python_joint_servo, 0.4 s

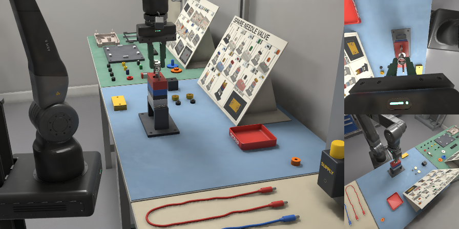R joints -29 1 94 0 85 -72, 367 98 204, 0 0 -100, -98 -20 0, 22. Torso joints 380. Base. Camera 363 -1150 598, 3 91 -41, 100 -4 -1
arm.servo_j([-0.512, 0.026, 1.639, 0.002, 1.475, -1.259])
arm.gripper.move(0.022)
torso.move(0.380)
base.move(0.000, 0.000, 0.000)

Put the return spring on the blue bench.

arm.servo_j([-0.513, 0.023, 1.622, 0.002, 1.495, -1.258])
arm.gripper.move(0.020)
